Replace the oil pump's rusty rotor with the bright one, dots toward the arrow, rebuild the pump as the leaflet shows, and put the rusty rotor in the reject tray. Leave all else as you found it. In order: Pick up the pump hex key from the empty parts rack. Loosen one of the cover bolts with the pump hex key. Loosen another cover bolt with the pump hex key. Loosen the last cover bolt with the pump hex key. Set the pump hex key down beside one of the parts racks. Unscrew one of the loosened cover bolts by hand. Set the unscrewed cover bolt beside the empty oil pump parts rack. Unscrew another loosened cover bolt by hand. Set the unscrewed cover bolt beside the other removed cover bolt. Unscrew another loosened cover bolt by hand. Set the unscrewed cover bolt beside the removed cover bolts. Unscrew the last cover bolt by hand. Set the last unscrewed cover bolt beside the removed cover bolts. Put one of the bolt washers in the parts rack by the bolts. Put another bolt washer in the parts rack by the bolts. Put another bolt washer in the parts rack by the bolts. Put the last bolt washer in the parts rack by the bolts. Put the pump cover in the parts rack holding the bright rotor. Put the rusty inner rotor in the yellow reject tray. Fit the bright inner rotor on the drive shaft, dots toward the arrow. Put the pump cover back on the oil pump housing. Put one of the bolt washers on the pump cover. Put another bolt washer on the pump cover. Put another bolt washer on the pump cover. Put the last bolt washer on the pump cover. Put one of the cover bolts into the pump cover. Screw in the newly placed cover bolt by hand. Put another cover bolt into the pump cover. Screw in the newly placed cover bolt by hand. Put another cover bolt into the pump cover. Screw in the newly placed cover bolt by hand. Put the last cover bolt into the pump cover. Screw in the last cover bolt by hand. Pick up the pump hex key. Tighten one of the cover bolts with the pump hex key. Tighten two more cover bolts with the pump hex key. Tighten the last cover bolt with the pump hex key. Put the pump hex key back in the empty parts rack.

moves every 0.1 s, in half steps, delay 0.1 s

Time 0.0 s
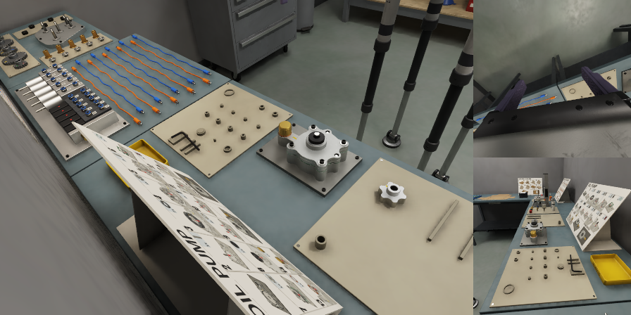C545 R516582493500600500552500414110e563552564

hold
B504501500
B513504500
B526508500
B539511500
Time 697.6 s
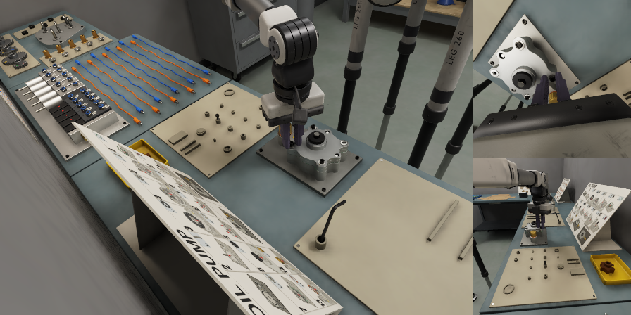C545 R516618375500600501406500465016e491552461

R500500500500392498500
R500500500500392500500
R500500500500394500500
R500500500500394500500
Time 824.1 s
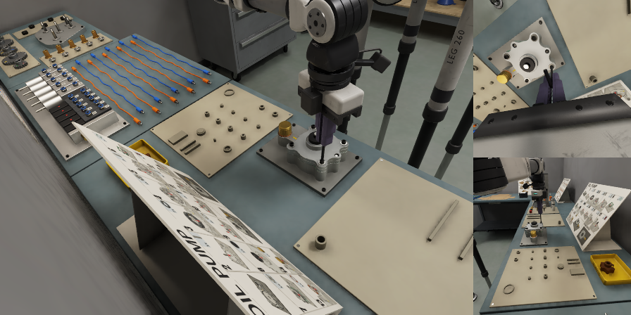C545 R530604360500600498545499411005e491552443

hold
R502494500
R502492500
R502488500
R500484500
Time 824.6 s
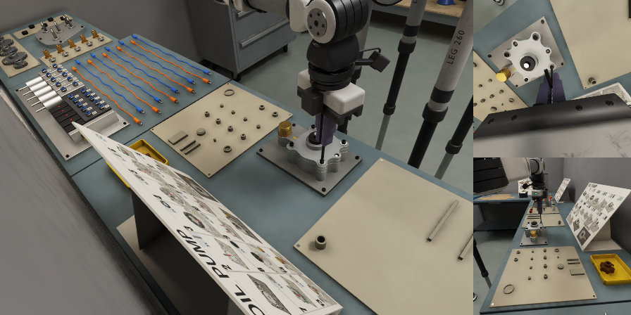C545 R530604360500600499548499412005e491552443

R500500500
hold
hold
hold
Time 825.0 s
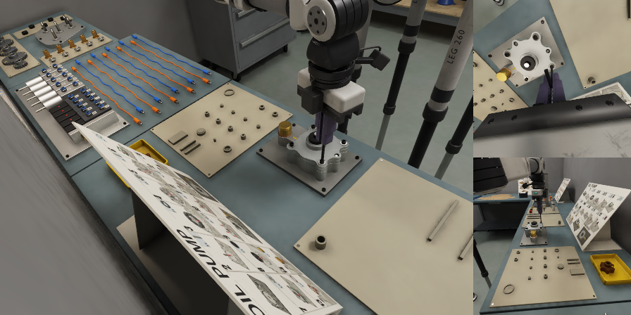C545 R530603361500600498548499412005e491552443

hold
hold
R502486500500502500500
R502468500502506500500
R500462508502514500500
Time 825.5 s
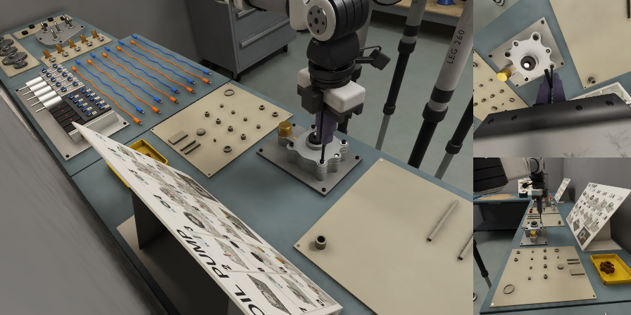C545 R530602360500600499548499412005e491552443

R501468518502522500500
R499482526502528500500
R499492530502530500500
R499496534500532500500
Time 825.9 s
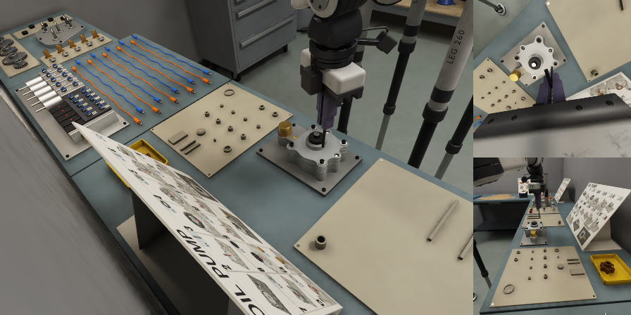C545 R530596364500600500534500406005e491547445

R501496536500532500500
R501496538500532500500
R499498536500532500500
R499500540500532500500
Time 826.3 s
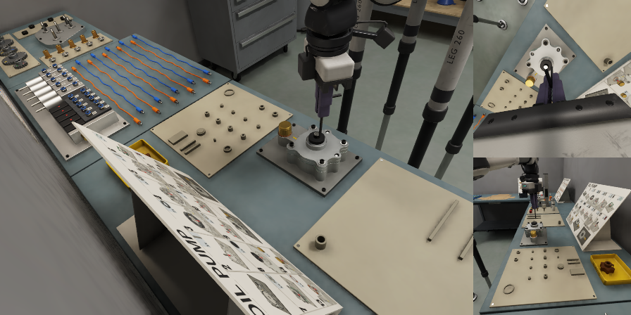C545 R530595372500600500510500401005e492545453

R502500546502532500500
R502500548502532500500
R500504546500532500500
R499514540500528498500
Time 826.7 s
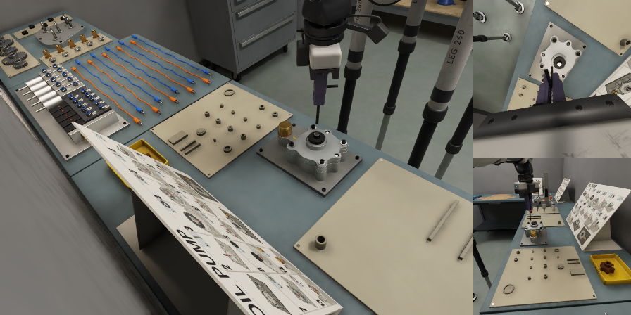C545 R530595381500600500486500401005e493543463

R499524530500520498500
R501530516500514500500
R500530506
R500520502500502500500
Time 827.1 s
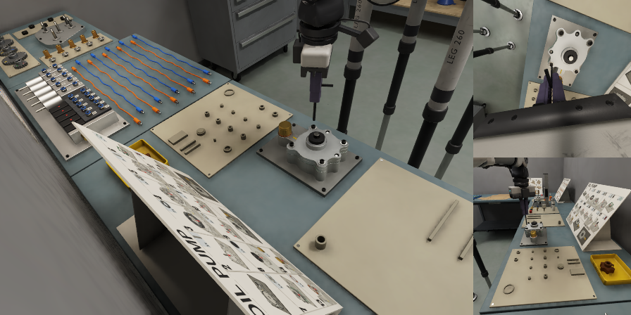C545 R530600388500600500469500405005e494545471

R500506500
hold
hold
hold
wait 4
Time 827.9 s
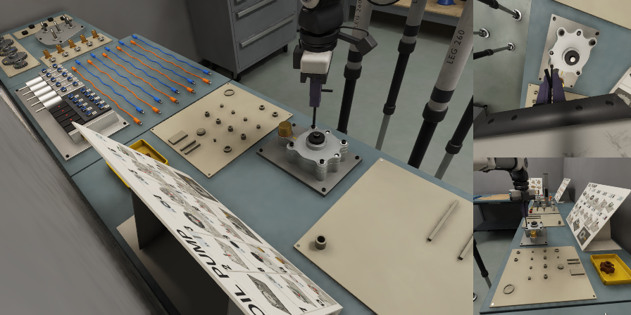C545 R530602388500600500468500405005e494546471

hold
hold
R500498500
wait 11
R500502500
hold
R500502500
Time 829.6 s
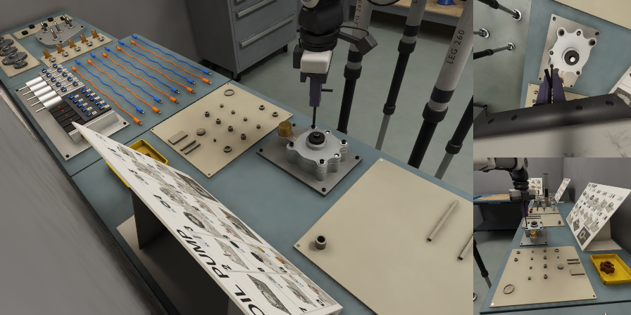C545 R530602388500600500468500405005e494545471

R500502500
R500504500
R500504500
hold
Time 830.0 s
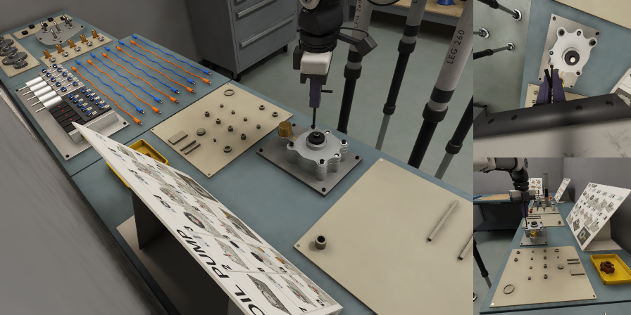C545 R530602388500600500468500405005e494546471

R500502500
R500504500
hold
R500502500
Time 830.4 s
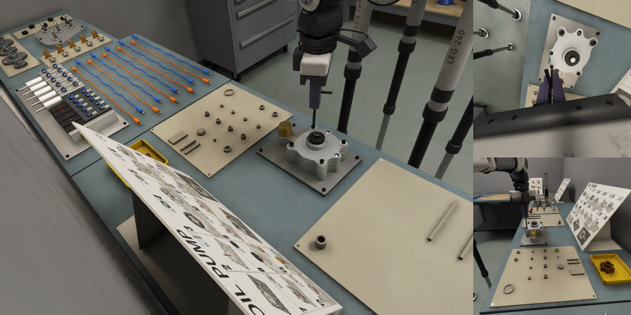C545 R530603388500600500468500405005e494546471

R500500500
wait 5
R500502500
R500504500
hold
hold
hold
hold
R502504500
hold
hold
R500504500
hold
hold
R498502500
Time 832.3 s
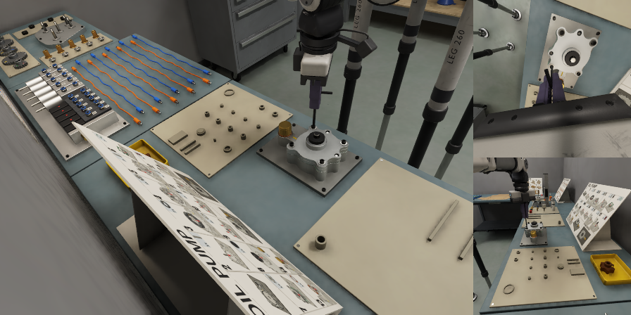C545 R530603388500600500468500405005e494546471

R498504500
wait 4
R500502500
hold
R500504500
hold
R500504498
hold
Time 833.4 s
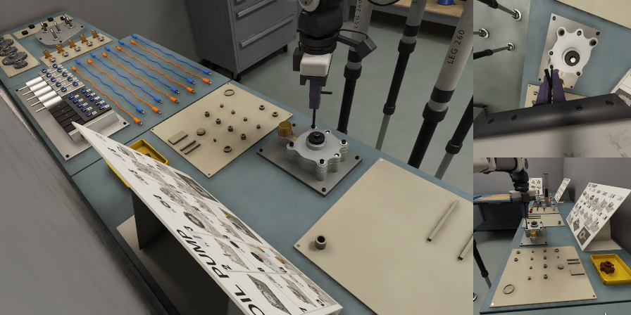C545 R530603388500600500468500405005e494546471

hold
R500504500
hold
R500502500
hold
R500504502
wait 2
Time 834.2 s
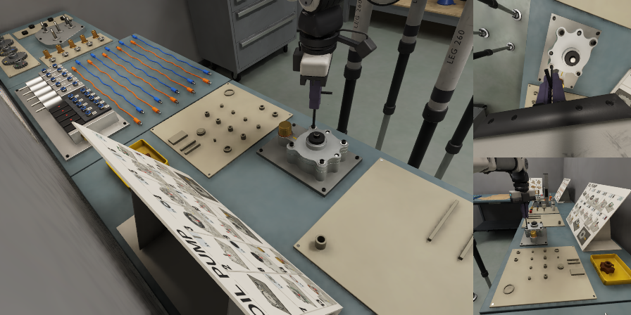C545 R530603388500600500468500405005e494546471

hold
hold
R500502500
R500504500
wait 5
R500500500
R500498498502500500500
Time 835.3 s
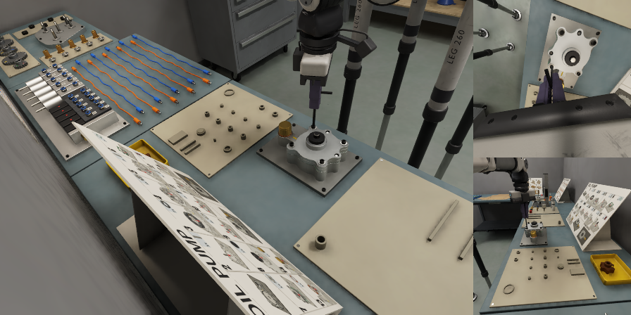C545 R530603388500600500468500405005e494546471

R500496498504500502500
R500494498504500502500
R502496500502500502500
R502498500
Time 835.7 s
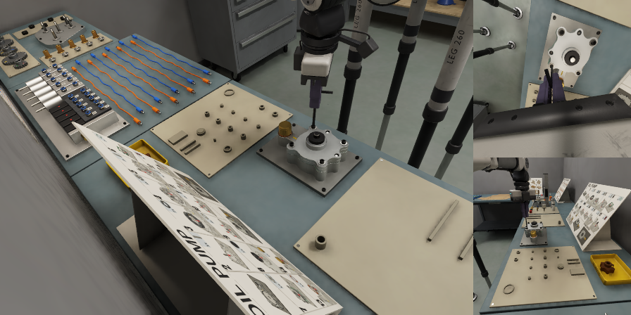C545 R530602387499600502468502405005e493545469

hold
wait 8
R500502500
R500504500
R500506500
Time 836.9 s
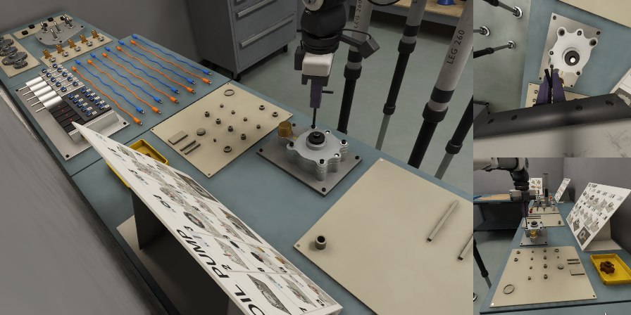C545 R530602387499600502468502405005e493544469

hold
R500504500
R500504500
R500506500
R500500500
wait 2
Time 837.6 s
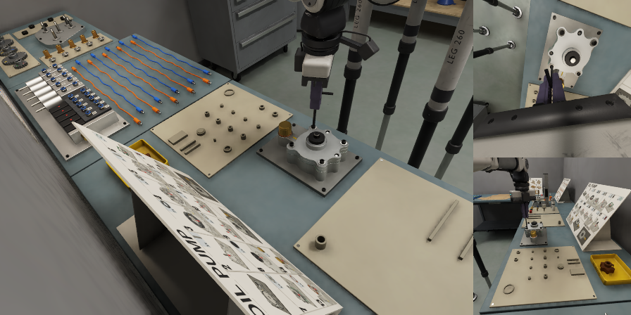C545 R530603387499600502468502405005e493545469

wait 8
R500502500
R500504500
hold
R500504500500504500500
R500504500500510500500
R500504500500514500500
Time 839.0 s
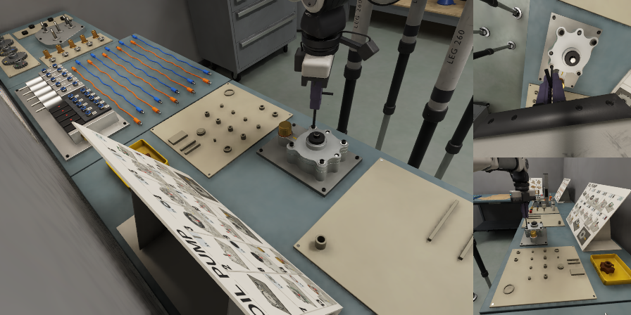C545 R530603387499600502466502406005e493545469

R500504500500516500500
R500504500500516500500
R500504500500518500500
R500504500500518500500
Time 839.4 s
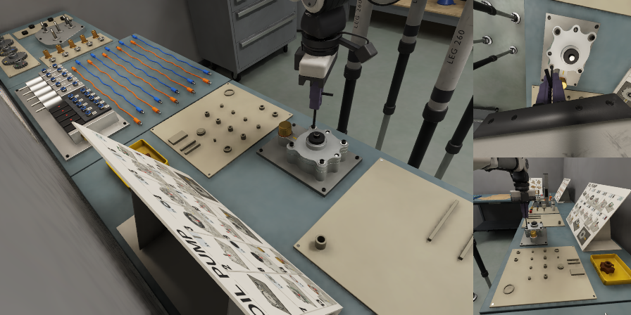C545 R530603387499600502456501410005e494544469

R500504500500516500500
R498502500500516498500
R498504500500516498500
R500504500500516500500
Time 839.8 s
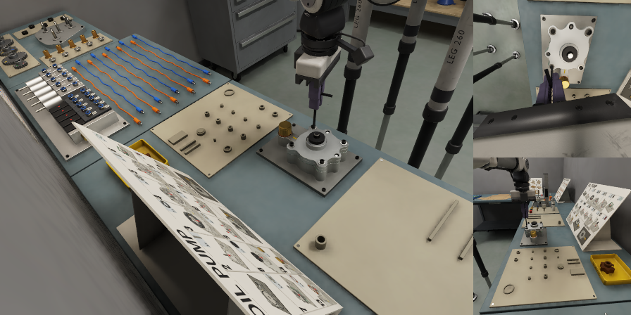C545 R530603387500600502445502416005e494543469

R502504500500516502500
R500504500500516500500
R500504502500516500500
R500504502500518500500
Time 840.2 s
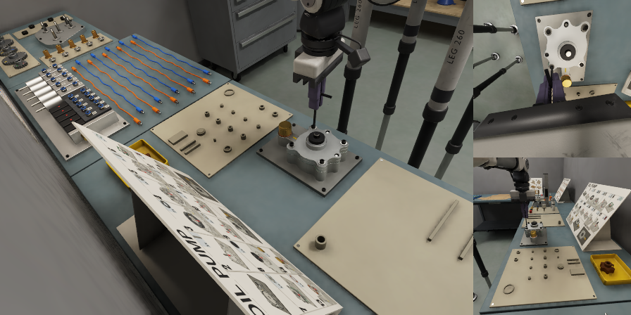C545 R530603387500600502435502424005e494542469

R500504502500518500500
R500504500502516500500
R500504500502516500500
R500504500500516500500
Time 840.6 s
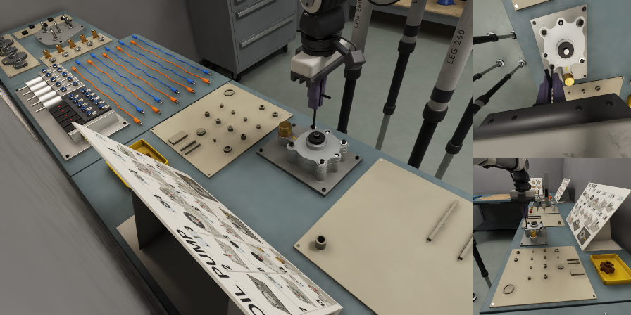C545 R530603387500600502426502432005e495541469

R500504500500516500500
R500504500500516500500
R500504500500516500500
R500504500500516500500
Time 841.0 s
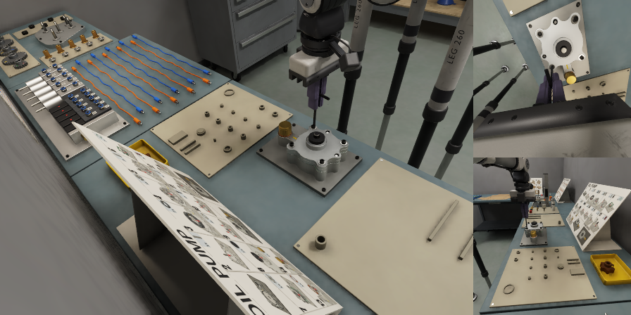C545 R530603387500600502419502442005e495539469

R500504500500516500500
R500502500500518500500
R500504500500518500500
R500504500500516500500
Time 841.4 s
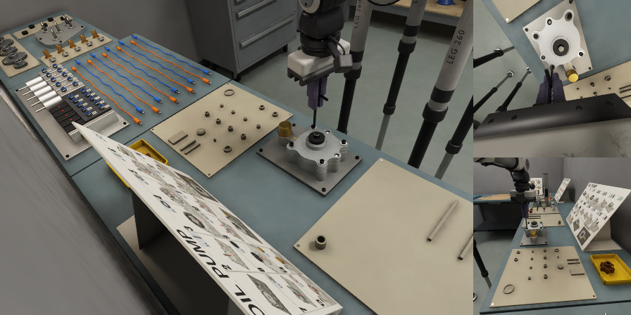C545 R530603387501600502412502453005e495538470

R500504500500516500500
R500504500500516500500
R500504500500516500500
R500502502500516500500
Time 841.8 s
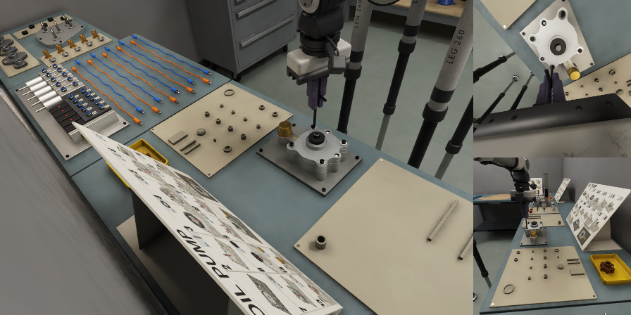C545 R530603387501600502407502463005e496537470

R500504502500516500500
R500504500502516500500
R502504498502516500500
R502504500500516500500
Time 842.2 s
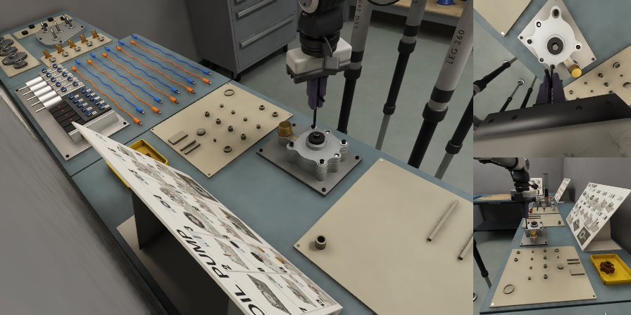C545 R530603387501600502403502475005e496536470

R500504500500516500500
R500504500500516500500
R500504500500516500500
R500504500500516500500
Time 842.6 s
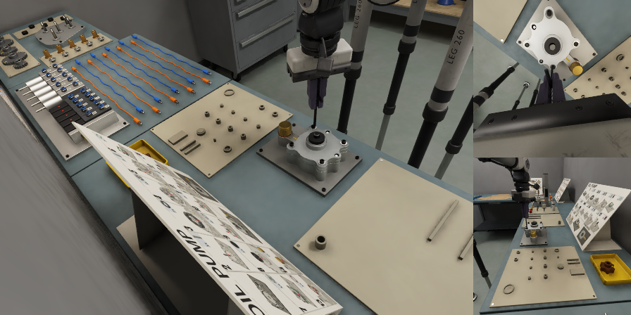C545 R530603387501600502401502487005e497534470

R500504500500516500500
R500504500500516500500
R500504502500518500500
R500504502500518500500
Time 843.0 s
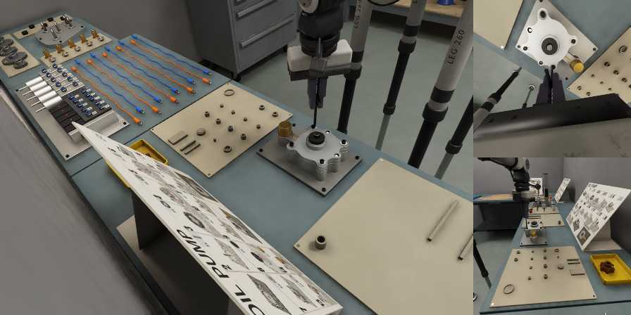C545 R530603387502600501400502499005e497533470

R500504502500516500500
R500504500502516500500
R500504500502516500500
R500504500500516500500
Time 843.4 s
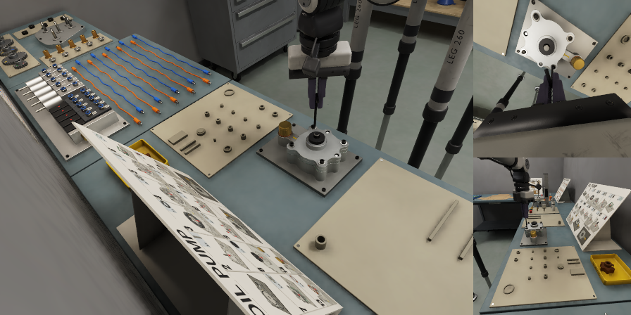C545 R530603387502600501401502511005e498532470

R500502500500516500500
R500504500500516500500
R500504500500516500500
R500504500500516500500
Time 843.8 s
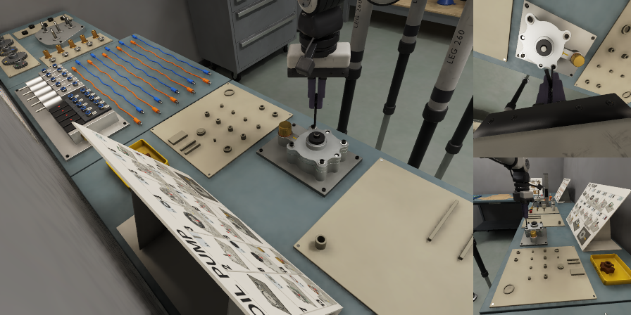C545 R530603387502600501403502523005e498531470

R500502500500516500500
R500504500500516500500
R500504500500516500500
R500504502500518500500
